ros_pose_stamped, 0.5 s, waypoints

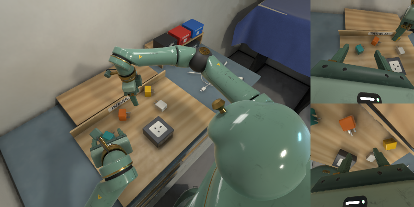R 575 -138 135, -13 -10 -99, 64 -77 -1, 64. L 503 83 179, 74 -34 -58, -42 -91 0, 77. Base. Camera 207 201 737, 37 -48 -80, -78 -62 1
right_pose: {position: {x: 0.5751, y: -0.1380, z: 0.1347}, orientation: {x: 0.938, y: 0.336, z: -0.080, w: 0.026}}
right_gripper: {position: 0.0642}
left_pose: {position: {x: 0.5025, y: 0.0834, z: 0.1792}, orientation: {x: 0.867, y: -0.192, z: 0.450, w: 0.098}}
left_gripper: {position: 0.0770}
base: {forward: 0.0000, left: 0.0000, turn_left: 0.000}

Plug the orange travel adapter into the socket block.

right_pose: {position: {x: 0.6228, y: -0.0623, z: 0.0889}, orientation: {x: 0.927, y: 0.360, z: -0.099, w: 0.038}}
left_pose: {position: {x: 0.5024, y: 0.0834, z: 0.1793}, orientation: {x: 0.866, y: -0.192, z: 0.450, w: 0.099}}
base: {forward: 0.0002, left: -0.0001, turn_left: 0.000}
